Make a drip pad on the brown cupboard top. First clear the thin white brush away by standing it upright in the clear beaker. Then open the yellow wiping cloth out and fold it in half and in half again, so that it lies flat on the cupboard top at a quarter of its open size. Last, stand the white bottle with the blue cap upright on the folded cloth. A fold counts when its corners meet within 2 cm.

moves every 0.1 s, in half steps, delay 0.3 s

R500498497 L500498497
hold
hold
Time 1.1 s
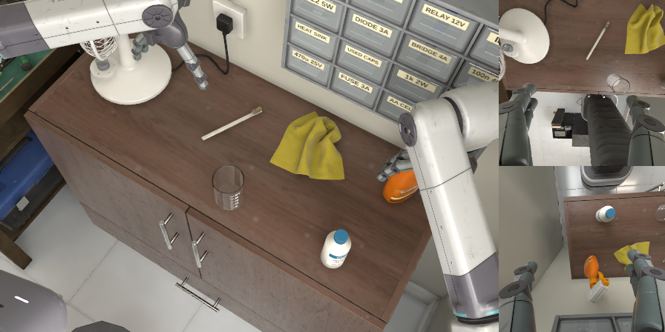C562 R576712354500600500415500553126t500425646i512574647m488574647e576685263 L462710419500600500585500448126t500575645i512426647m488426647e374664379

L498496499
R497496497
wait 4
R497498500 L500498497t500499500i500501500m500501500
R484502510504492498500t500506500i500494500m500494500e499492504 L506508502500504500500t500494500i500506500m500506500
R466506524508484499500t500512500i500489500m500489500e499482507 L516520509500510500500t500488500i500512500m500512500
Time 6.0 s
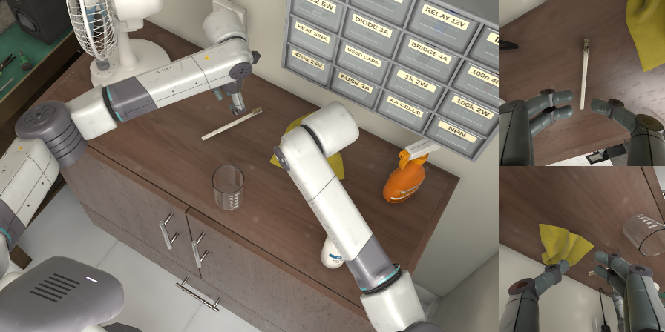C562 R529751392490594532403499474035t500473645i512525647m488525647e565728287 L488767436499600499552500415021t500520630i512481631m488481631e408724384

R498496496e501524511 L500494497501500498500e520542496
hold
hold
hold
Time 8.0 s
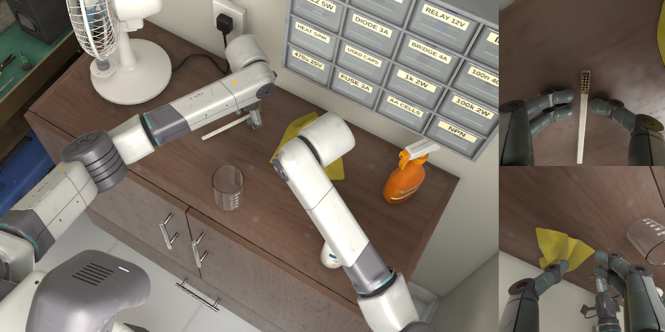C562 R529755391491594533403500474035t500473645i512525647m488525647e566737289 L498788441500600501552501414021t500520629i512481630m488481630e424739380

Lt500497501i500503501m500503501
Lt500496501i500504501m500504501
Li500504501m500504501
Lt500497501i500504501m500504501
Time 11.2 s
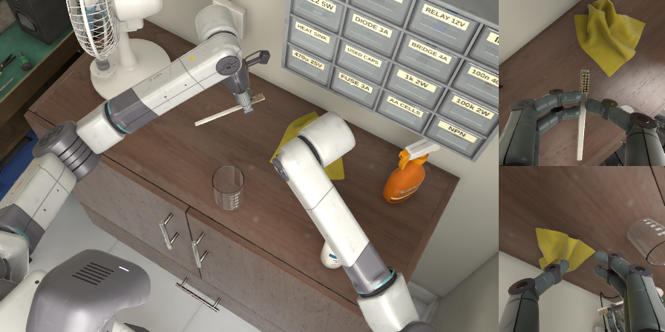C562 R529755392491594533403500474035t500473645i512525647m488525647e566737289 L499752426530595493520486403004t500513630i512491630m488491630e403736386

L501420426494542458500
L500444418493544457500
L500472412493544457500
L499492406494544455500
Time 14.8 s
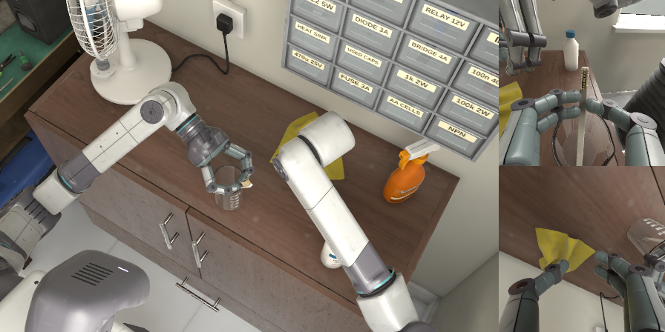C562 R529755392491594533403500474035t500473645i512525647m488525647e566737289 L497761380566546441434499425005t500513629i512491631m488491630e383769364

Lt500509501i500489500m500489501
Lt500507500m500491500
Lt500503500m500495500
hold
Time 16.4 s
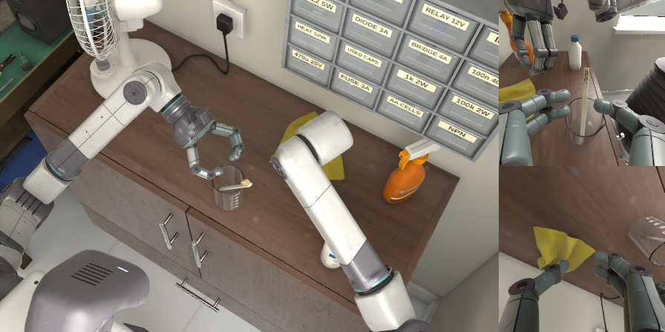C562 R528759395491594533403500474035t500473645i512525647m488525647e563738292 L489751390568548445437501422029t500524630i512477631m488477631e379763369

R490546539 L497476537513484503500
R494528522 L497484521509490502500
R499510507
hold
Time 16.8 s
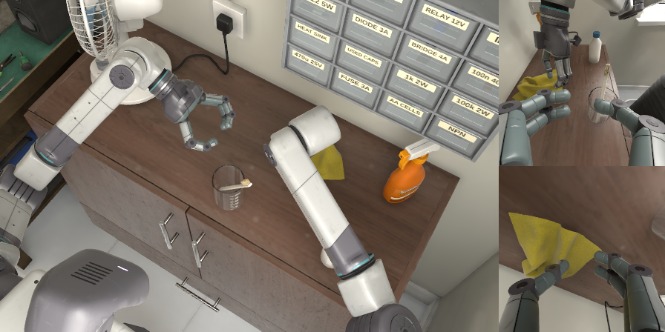C562 R525773407491594533404500474035t500473645i512525647m488525647e556741298 L487744403574556463450509414029t500524630i512477631m488477631e377758372

L501496496
hold
hold
Li500499500
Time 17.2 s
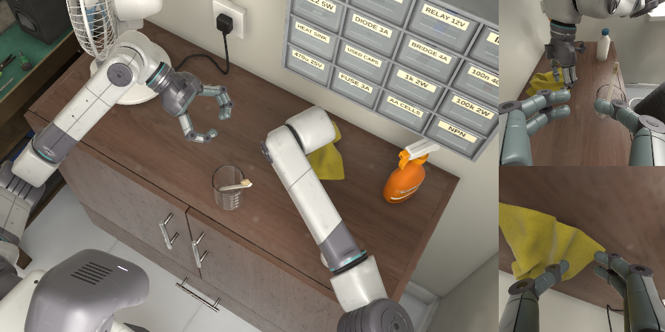C562 R525776409491594533404500474035t500473645i512525647m488525647e555741298 L486743406574558467452511413029t500524630i512477631m488477631e377757373

Lt500506506i500494506m500494506
Lt500519514i500478515m500478515
Lt500536516i500461516m500461516
L500496497500498500500t500541510i500458509m500458509
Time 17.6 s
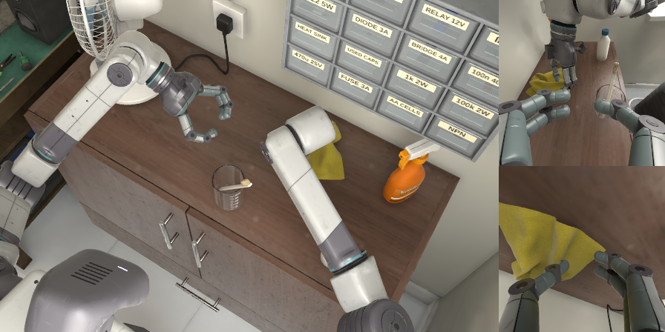C562 R525776409491594533403500474035t500473645i512525647m488525647e555741298 L486743406574558467452511413030t500524630i512477631m488477631e377757373

Lt500527503i500472501
Lt500517498i500487498m500486498
Lt500507498
hold
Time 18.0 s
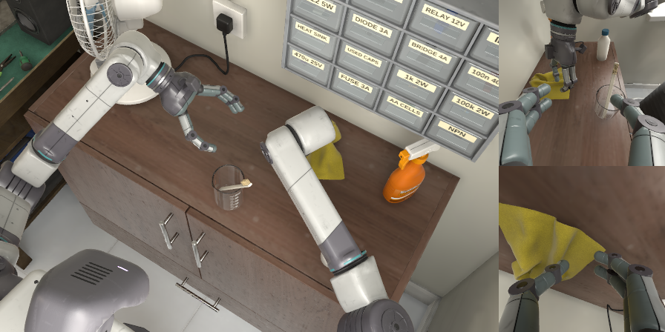C562 R525776409491594533403500474035t500473645i512525647m488525647e555741298 L486743406575558467453511412114t500565648i512434648m488434648e377758373

R500498500 Lt500498500i500502500m500503500
R498508506493500499500 Lt500491500i500508500m500509500
R497518513486500495500 Lt500488500i500512500m500512500
R497524516483500496500 L501498498t500490500i500511500m500511500
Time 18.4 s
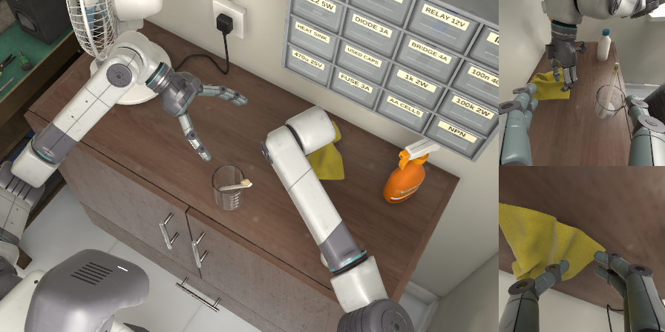C562 R525776409491594533403500474035t500473645i512525647m488525647e555741299 L486743406575558467453511412126t500574646i512427647m488426646e377758373

R498522511486500495500 Lt500492500i500511500m500511500
R499522507487500497500 Lt500494500i500511500m500511500
R500520503491500498500 Lt500495500i500511500m500511500
R498510499496500499500 Lt500494500i500511500m500511500
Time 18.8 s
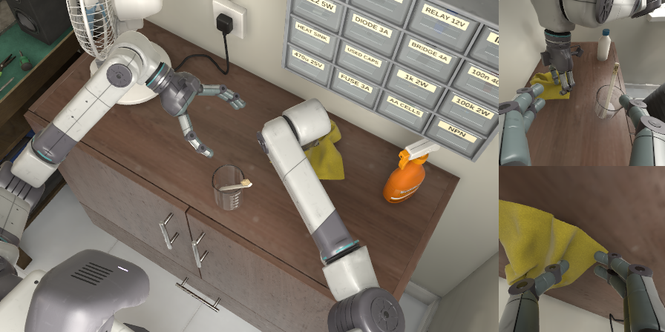C562 R524780412493597524404500474035t500473645i512525647m488525647e548738305 L486743406575558467453511412105t500562646i512440647m488440647e377758373

R500504497i500501500 Lt500493500i500511500m500512500
Lt500492499i500511500m500512500
Lt500492499i500512500m500512500
Rt500503500i500499501m500497500 Lt500491500i500512500m500512500
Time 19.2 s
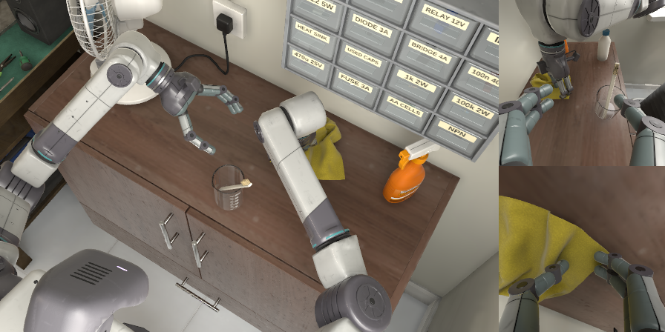C562 R524783413495598519404500474035t500473645i512525646m488525647e545736308 L486743406575558467453511412084t500554646i512453647m488453647e377758373

Rt500505500i500497501m500495500 Lt500491500i500512500m500512500
Rt500505500m500495500 Lt500491500i500513500m500512500
Rt500505500i500496501m500494500 Lt500489500i500506500m500506500
Rt500505500i500496501m500494500 Lt500488500i500505500m500505500
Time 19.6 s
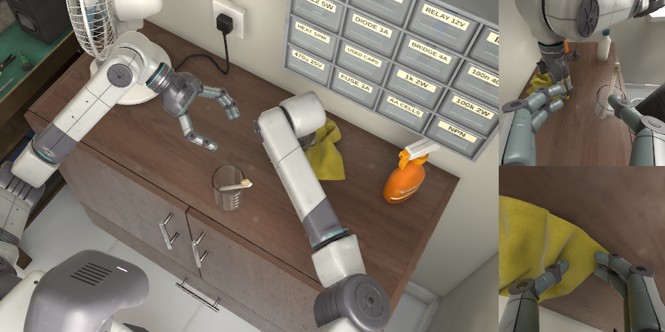C562 R524784413494598518404500474033t500474645i512525646m488524647e545736308 L486743406575558467453511412060t500544646i512467647m488468647e377758373

Rt500505500i500496501m500494500 Lt500488500
Rt500505500i500495500m500494500 Lt500499499i500503499m500503499
Rt500505500i500495500m500494500 Lt500497499i500505499m500505499
Rt500505500i500495500m500494500 Lt500495500i500501500m500501500
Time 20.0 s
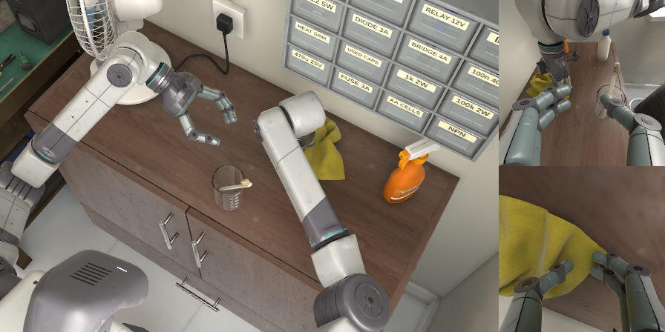C562 R524783413494598519404500473023t500480645i512522646m488518647e545736308 L486743406575558467453511412040t500533646i512476647m488476647e377758373

Rt500505500i500496500m500494500 Lt500496500i500501500m500501500
Rt500505500i500496501m500494500 Lt500495499i500503499m500502499
Rt500505500i500496501m500494500 Lt500501500i500499500m500498500
Rt500505500i500496501m500494500 Lt500499500
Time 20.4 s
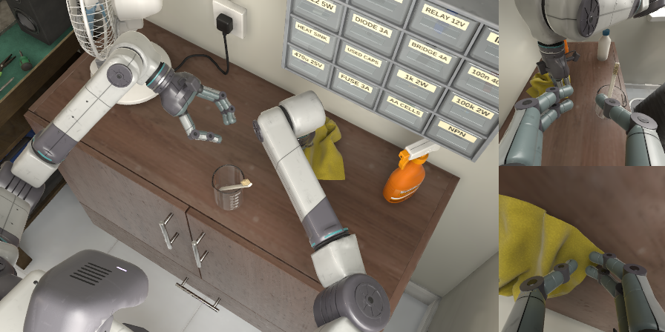C562 R524784414494598519404500474009t500487645i512517646m488511647e545736308 L486743406575558467453511412029t500526645i512479646m488480646e377758373

Rt500505500i500496500m500494499
Rt500505500i500495500
Rt500505500 Li500499500
Rt500505500i500496501
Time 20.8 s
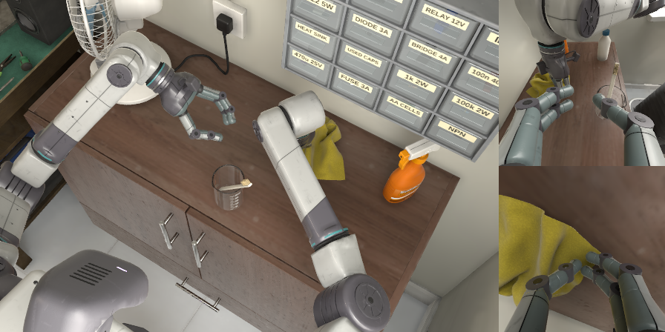C562 R524783413495598519404500474000t500493646i512512646m488504647e545736308 L486743406575558467453511412028t500524645i512479646m488479646e377758373

Rt500504499i500497501
Ri500497501
Ri500496501m500496499
Ri500496500
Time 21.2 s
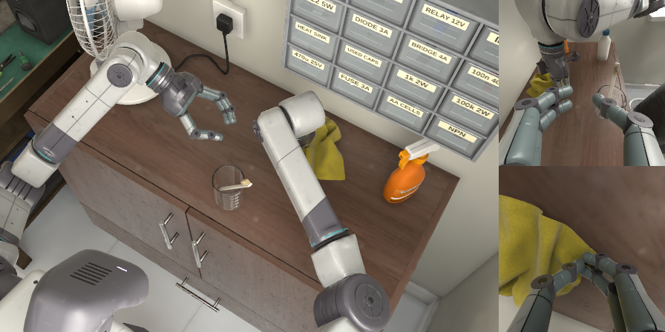C562 R524783414495598519404500474000t500496647i512507646m488504648e545736308 L486743406575558467453511412028t500523645i512478646m488478646e377758373

Ri500495500
Rt500505498i500498499m500495498
Rt500509496i500496498m500493496
hold
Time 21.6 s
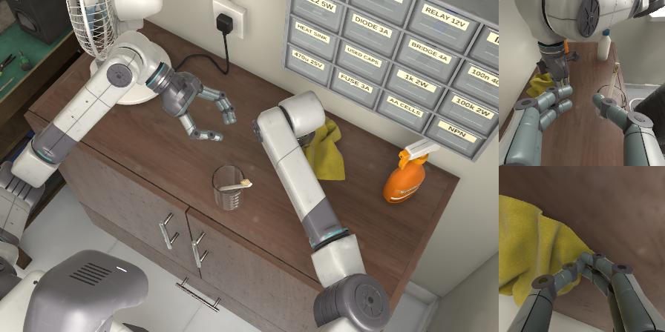C562 R524783413495598519404500474000t500496647i512504647m488504648e545736308 L486743406575558467453511412028t500523645i512478646m488478646e377758373

Rm500493497
R502504491t500507497i500497499m500494498
R503504481498500499500t500499498i500504500m500502499
R504502469t500485499i500515501m500514499
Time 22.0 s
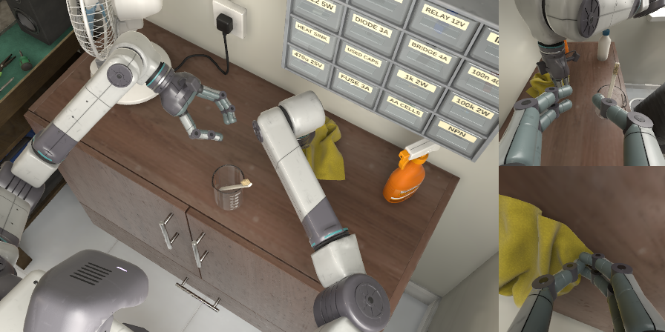C562 R524784414495598519404500474000t500497646i512504646m488503647e545736308 L486743406575558467453511412028t500523645i512478646m488478646e377758373

R500502463497500500500t500480499i500520501m500520499
R502500462t500480500i500522502m500520500
R500500463497500500500i500520501
R500500463i500516501m500506500
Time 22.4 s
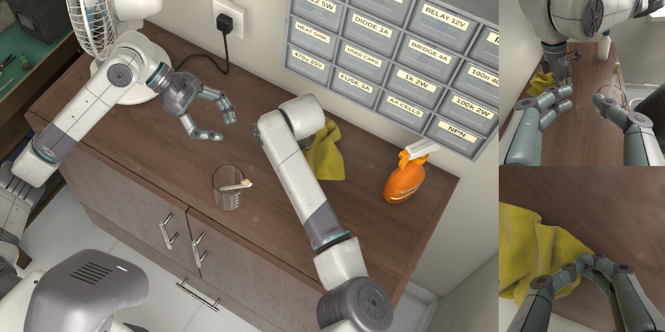C562 R524784411495598518404500473000t500493645i512506645m488506647e547738306 L486743406575558467453511412028t500523645i512478646m488478646e377758373

R500502466496500499500i500512501
R502502470491500498500i500508501
R501502474486500498500i500505501
R500502479481500497500t500503500i500500501m500497500
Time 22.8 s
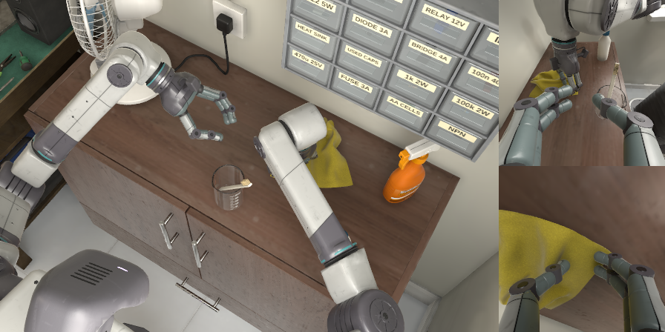C562 R524784403496599516404500474036t500473645i512529646m488526647e552741301 L486743406575558467453511412028t500523645i512478646m488478646e377758373

R500502482481500497500t500506499i500496500m500495499
R499502486484500497500i500495500
R501502490490500496500t500504499i500495500m500496499
R501500493
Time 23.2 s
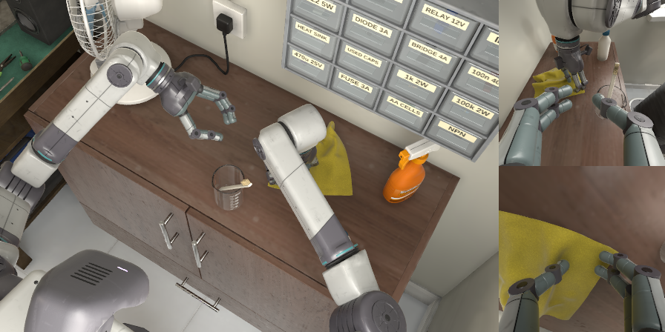C562 R524784399497600508404499474038t500474645i512532646m488526647e551740302 L486743406575558467453511412028t500523645i512478646m488478646e377758373

Rm500499500
Rt500500501
Rt500499501i500500501
Rt500502500i500498500m500498500
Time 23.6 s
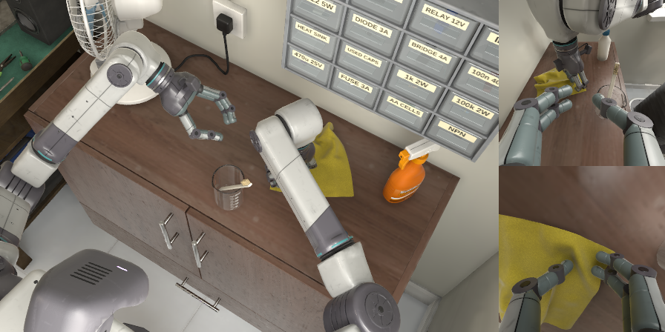C562 R524784397499600500404499474027t500479644i512527646m488520646e549738304 L486743406575558467453511412028t500523645i512478646m488478646e377758373

Rt500503499i500497500m500497500
Ri500496500m500497500
Rt500503500m500497500
Rt500502500i500497500
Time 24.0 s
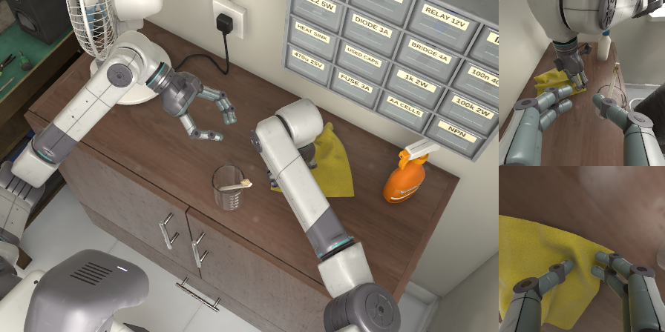C562 R524784397499600500404499474025t500480645i512526646m488520646e549738304 L486743406575558467453511412028t500523645i512478646m488478646e377758373

Rt500502500m500498500
Rt500503500i500497500m500498500
Rt500504499m500497499
Rt500504499i500496499m500496499
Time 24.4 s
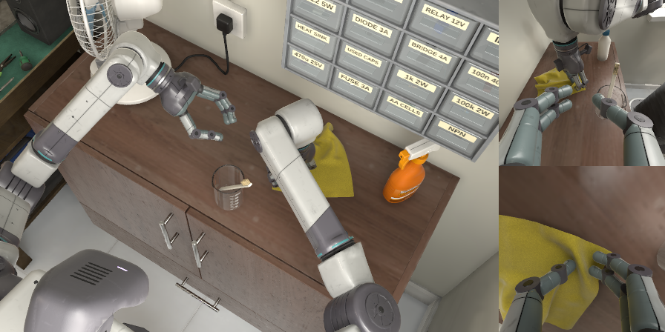C562 R524784397499600500404499474019t500483644i512523646m488516646e549738304 L486743406575558467453511412028t500523645i512478646m488478646e377758373

Rt500504499i500496500
Rm500497500
Rt500502500i500497500m500497500
Rt500502500
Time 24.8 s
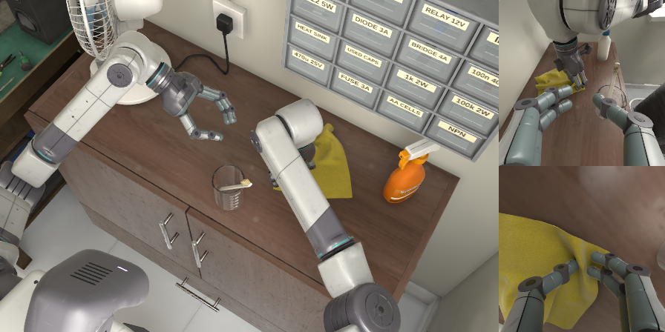C562 R524784397499600500404499474012t500487643i512520645m488513645e549738304 L486743406575558467453511412028t500523645i512478646m488478646e377758373

Rt500502500i500497500m500497500
Rt500503500
Ri500497500m500497500
Rt500504499i500497500m500497499
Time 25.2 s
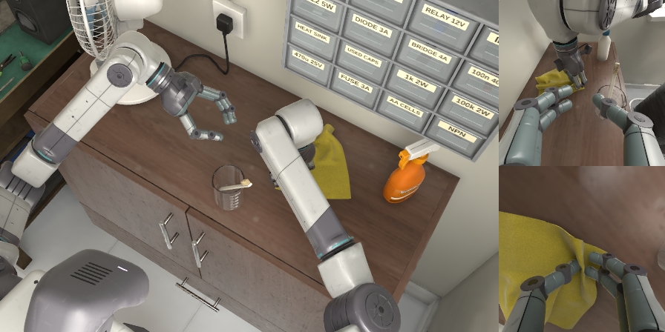C562 R525784397499600500404499474006t500490643i512516645m488510645e549738304 L486743406575558467453511412028t500523645i512478646m488478646e377758373

Ri500497500m500497500
Rt500503499i500497500m500497500
Rt500503499m500497499
Ri500498500m500497499
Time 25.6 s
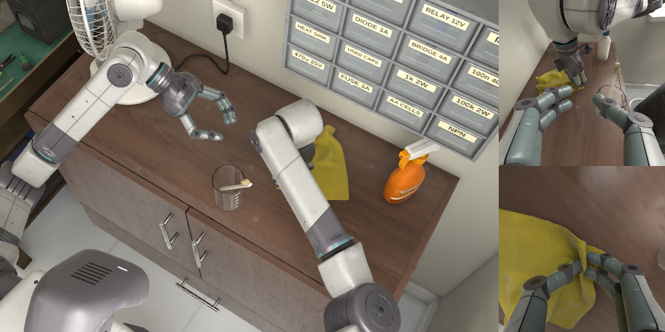C562 R525784397499600500404499474000t500493643i512513645m488507645e549738304 L486743406575558467453511412028t500523645i512478646m488478646e377758373

Rt500504499m500496499
hold
Ri500498500
R500498497502500501500
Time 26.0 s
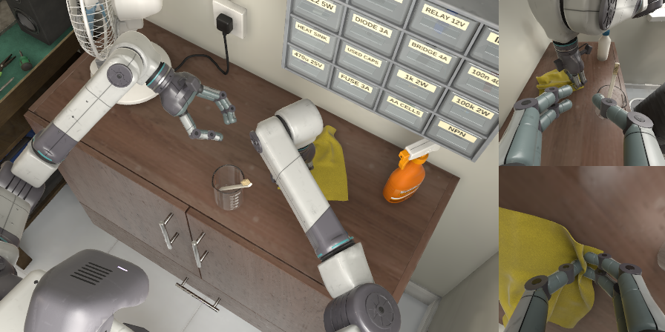C562 R524784397499600500404499474000t500494643i512511645m488507645e549738304 L486743406575558467453511412028t500523645i512478646m488478646e377758373

R499486492507500501500t500504498m500495498
R499470486514500499500t500505498i500498499
R500456484517500499500
R502446483518500500500i500498499
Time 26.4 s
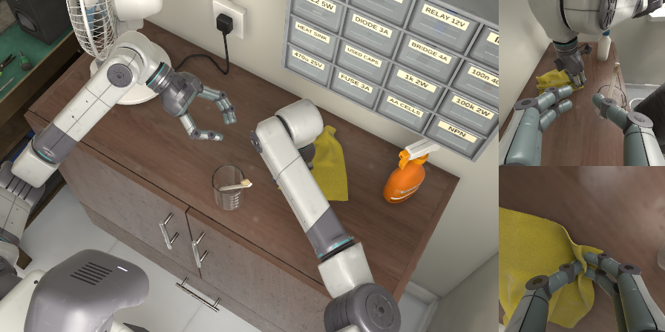C562 R524784397498600501404499474000t500494644i512510645m488507646e550739303 L486743406575558467453511412028t500523645i512478646m488478646e377758373

R503428481523500504500
R507408480529500507500e547492461
R508396478530500508500
R508392478529500507500
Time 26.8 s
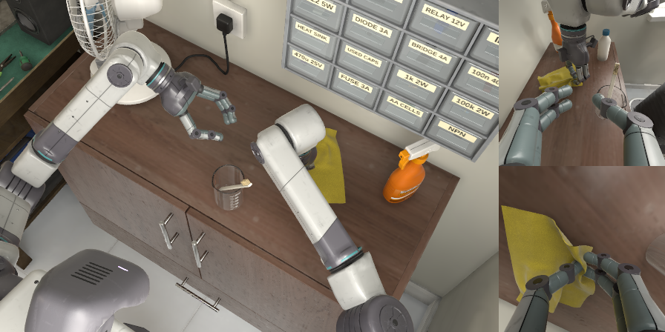C562 R524775395499599513404502474000t500494644i512510645m488507646e558740297 L486743406575558467453511412028t500523645i512478646m488478646e377758373

R504394483523498507500
R503398487517498504500
R505400491512500505500
R504402493509500505500
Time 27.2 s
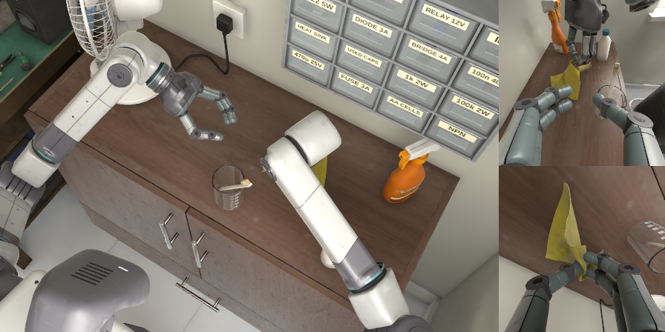C562 R526754391494594534403503474000t500494644i512510645m488507646e566737290 L486743406575558467453511412028t500523645i512478646m488478646e377758373

R504398493509500505500
R501400493509498505500
R502400491509498505500
R504404493507500504500e512438505
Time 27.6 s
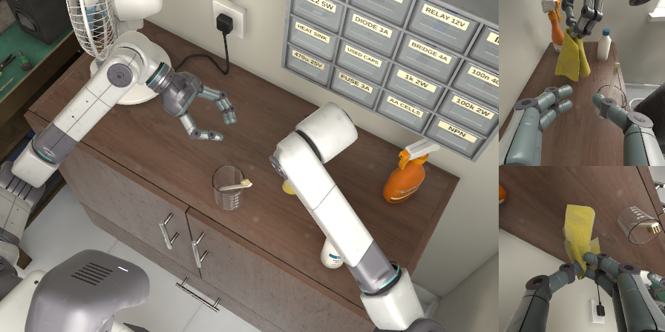C562 R527733390491590542403502474000t500494644i512510645m488507646e567730292 L486743406575558467453511412028t500523645i512478646m488478646e377758373

R502422494506500502500e514440499
R502440494506500502500
R501470496
hold
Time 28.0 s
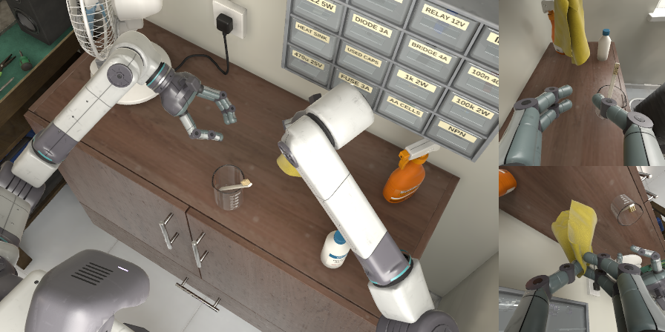C562 R527713389488587547404501474000t500494643i512510645m488507646e569719293 L486743406575558467453511412028t500523645i512478646m488478646e377758373

R500496497
hold
hold
hold
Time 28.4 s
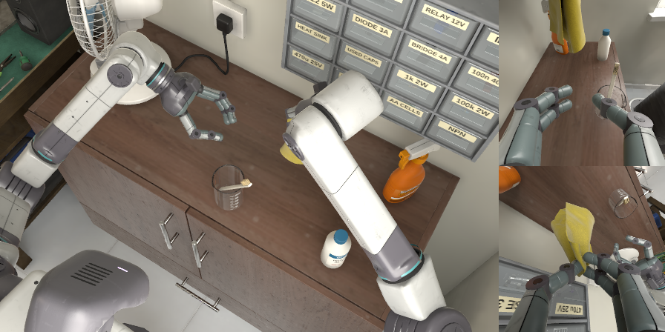C562 R527708389487586549404500473000t500494643i512510645m488507646e569717293 L486743406575558467453511412028t500523645i512478646m488478646e377758373

hold
hold
hold
hold
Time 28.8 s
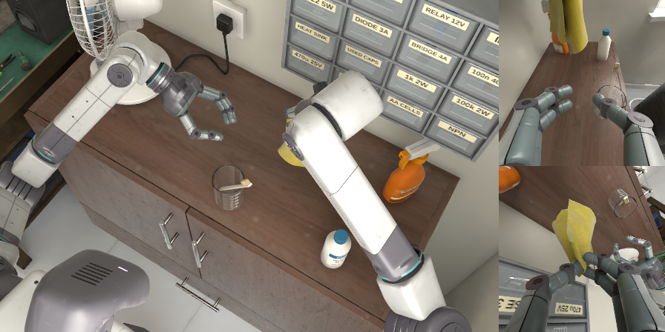C562 R527708389487586549404500473000t500494643i512510645m488507646e569717293 L486743406575558467453511412028t500523645i512478646m488478646e377758373

hold
hold
hold
hold
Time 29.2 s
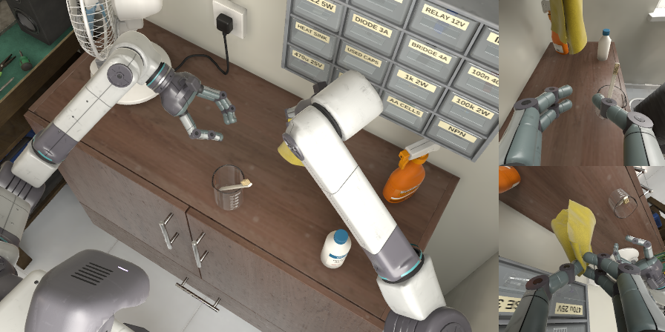C562 R527708389487586549404500473000t500494643i512510645m488507646e569717293 L486743406575558467453511412028t500523645i512478646m488478646e377758373

L518488495497494497500
L538476490492488493500
L560466486489480491500
L574460485487476491500
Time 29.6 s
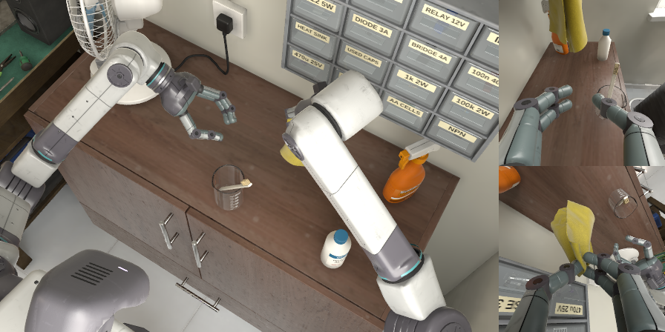C562 R527708389487586549404500473000t500494643i512510645m488507646e569717293 L487743406575558467453511412028t500523645i512478646m488478646e378758373

L578458483485474490500
L571460485487476491500e554512496
L556468488489480491500
L538478490492486493500
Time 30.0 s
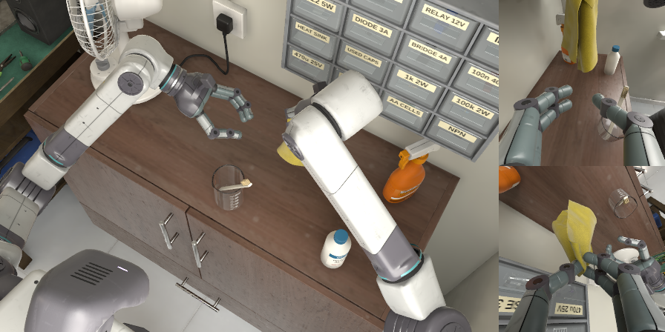C562 R527708389487586549404500474000t500494643i512510645m488507646e569717293 L500736404582551474467505406028t500523645i512478646m488478646e386759373

L518488495
hold
hold
hold
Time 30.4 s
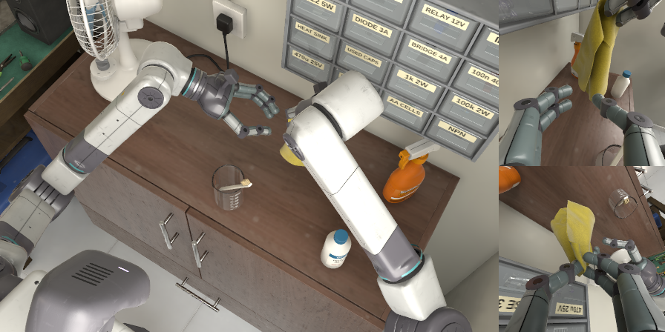C562 R527708389487586549404500473000t500494643i512510645m488507646e569717293 L511731402588545481479499402028t500523645i512478646m488478646e393761372

hold
L514504493
L529512491
L539516489
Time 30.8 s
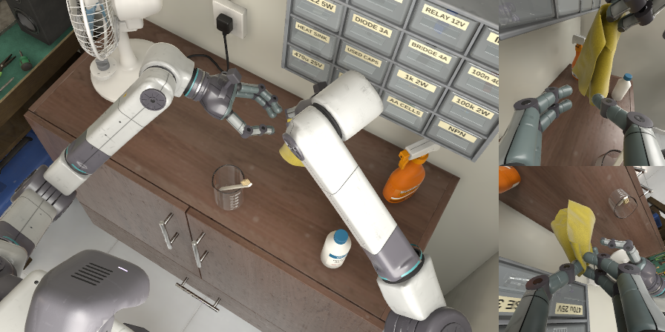C562 R527708389487586549404500473000t500494643i512510645m488507646e569717293 L511731402588544481479500402028t500523645i512478646m488478646e393761372

L539516489
L537514487
L530512489
L519506493
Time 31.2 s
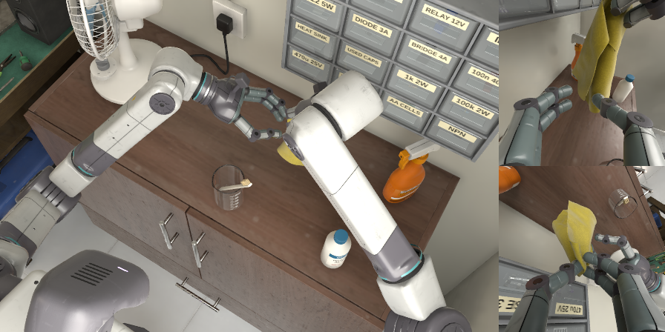C562 R527708389487586549404500474000t500494643i512510645m488507646e569717293 L516733401588544481479499402028t500523645i512478646m488478646e396762372

hold
hold
L497498497t500499500i500502500m500502500
Lt500496500i500505500m500504500
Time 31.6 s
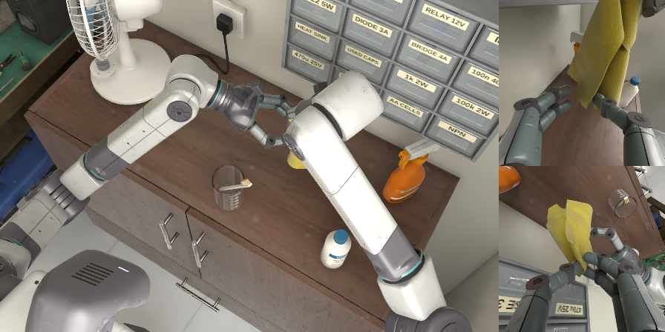C562 R527708389487586549404500473000t500494643i512510645m488507646e569717293 L522736399588544481479500402028t500523645i512478646m488478646e400762371

hold
Lt500496500i500505500m500504500
Lt500496500i500505500m500504500
Li500505500m500504500
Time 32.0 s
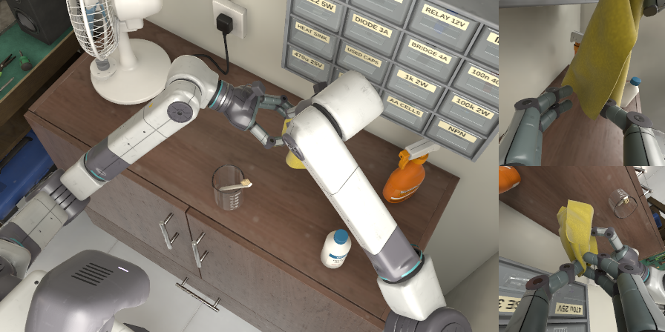C562 R527708389487586549404500473000t500494643i512510645m488507646e569717293 L522736399588544481479500402025t500522645i512480646m488480646e400762371

Lt500496500i500505500m500504500
Li500505500m500504500
Lt500496500i500505500m500504500
Li500505500m500504500
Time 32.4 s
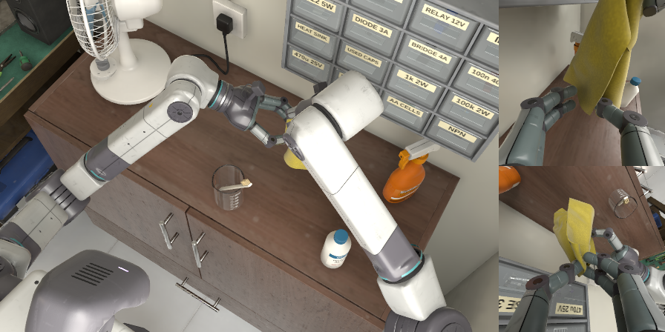C562 R527708389487586549404500474000t500494643i512510645m488507646e569717293 L522736399588544481479500402014t500517645i512487647m488485646e400762371

Lt500496500i500505500m500504500
Lt500496501i500505500m500504500
Li500505500m500504500
Lt500496500i500505500m500504500
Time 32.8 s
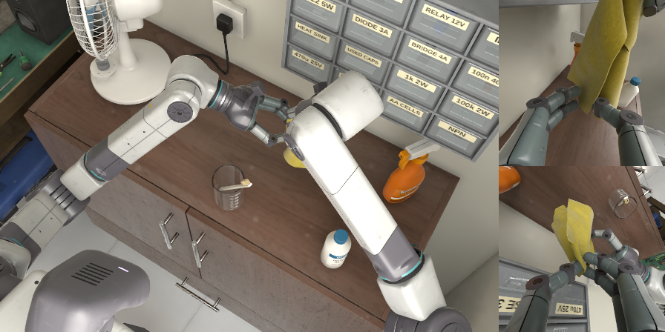C562 R527708389487586549404500474000t500494643i512510645m488507646e569717293 L522736399588544481479500402005t500513645i512492647m488489646e400762371

Lt500495500i500504500m500505500
Lt500494499m500505500
Lt500493499m500505500
Lt500496498i500505498m500503499
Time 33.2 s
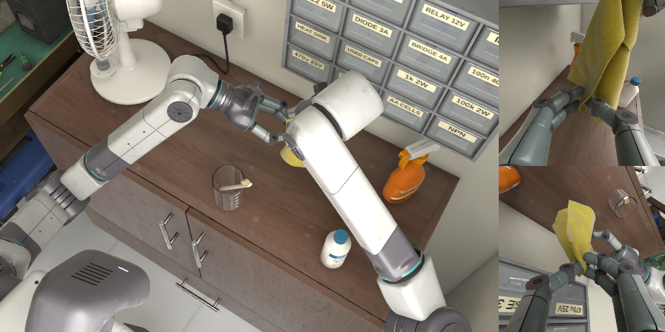C562 R527708389487586549404500474000t500494643i512510645m488507646e569717293 L522736399588544481479500402000t500509646i512497647m488494647e400762371

Lt500492496i500508497m500506497
Lt500490495i500509496m500507496
Lm500507497
hold
